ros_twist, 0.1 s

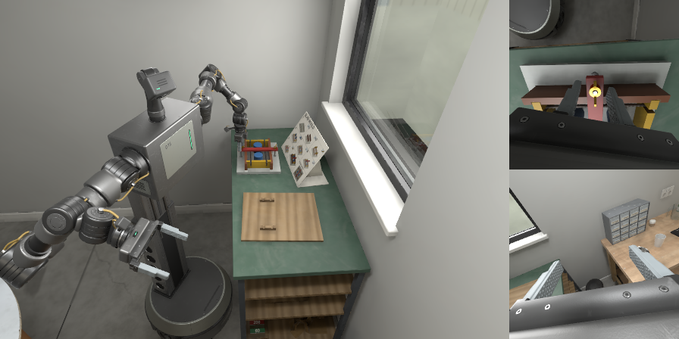R 460 -474 556, 93 21 -31, 21 -98 -1, 110. L 85 629 95, 0 0 -100, -21 98 0, 42. Base. Camera 853 -840 1229, -33 71 -62, 91 42 0

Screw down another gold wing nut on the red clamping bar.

right_twist: {linear: {x: 0.000, y: 0.000, z: 0.000}, angular: {x: 0.00, y: 0.00, z: 0.00}}
right_gripper: {position: 0.110}
left_twist: {linear: {x: 0.004, y: -0.001, z: 0.003}, angular: {x: -0.02, y: 0.03, z: 0.00}}
left_gripper: {position: 0.002}
cmd_vel: {linear: {x: 0.000, y: 0.000}, angular: {z: 0.00}}
